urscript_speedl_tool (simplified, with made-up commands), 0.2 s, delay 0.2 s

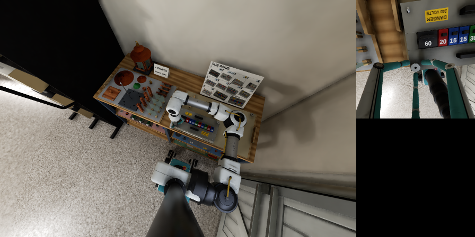R -25 900 317, 0 100 0, 50 0 -86, 37, tips 0 -25 200, 22 13 200, -21 13 199. Base. Camera 988, 0 93 37, 100 0 0

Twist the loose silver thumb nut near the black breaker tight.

speedl(in_tool([0.002, -0.005, 0.000, -0.01, 0.00, -2.04]), a=5)
rq_move(200)
set_thumb([0.000, 0.000, 0.000])
set_index([0.000, 0.000, 0.000])
set_middle([0.000, 0.000, 0.000])
set_base([0.000, 0.000, 0.00])
